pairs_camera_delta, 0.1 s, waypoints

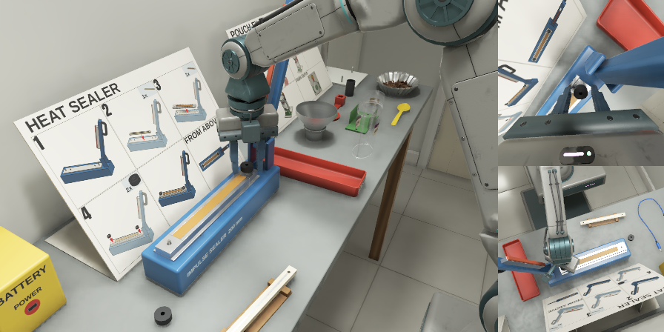R -4 -2 815, 0 83 56, 98 -11 16, 38. Camera 544, 0 -83 -55

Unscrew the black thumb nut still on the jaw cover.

position x=-1 y=-1 z=+0 rotation rx=+0.0 ry=+34.8 rz=+23.1 grip=-4
